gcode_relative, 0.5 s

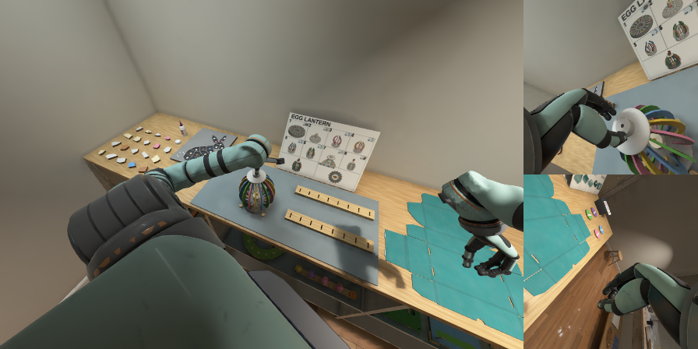R 488 -232 257, -36 -16 -92, 26 -96 7, 9, tips 13 28 105, 17 50 105, 4 50 105. L 366 395 229, 1 1 -100, -57 -82 -1, 31, tips 13 -17 105, 17 -61 105, 4 -61 105. Base. Head 44 48. Camera 50 56 717, 48 46 -75, 69 -72 0

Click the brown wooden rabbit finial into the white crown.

T1 G91 G1 X0.2 Y-0.3 Z-0.2
T2 G91 G1 X24.7 Y74.9 Z-3.4 A1.6 B2.9 C-10.7 S27.2
T2 M100 (thumb) 0.1 1.7 0.1
T2 M100 (index) 0.1 -0.7 0.3
T2 M100 (middle) -0.2 1.6 -0.2
